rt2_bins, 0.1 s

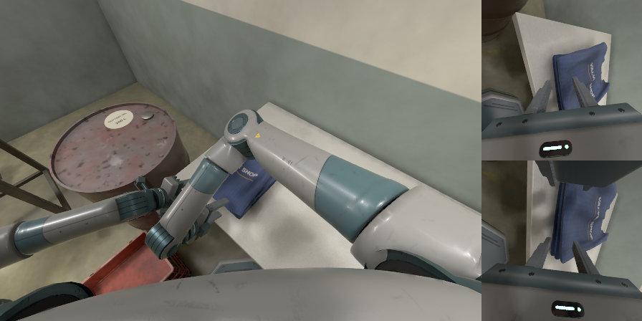R 374 46 894, 52 -51 -68, 47 -50 73, 57. L 469 143 895, 51 -53 -68, 49 -48 73, 56. Base. Head -5 55. Camera 126 -3 1558, 57 -5 -82, -9 -100 0

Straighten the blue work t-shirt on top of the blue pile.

0 126 128 139 136 133 128 142 128 130 139 135 136 129 143 128 128 128 128 128
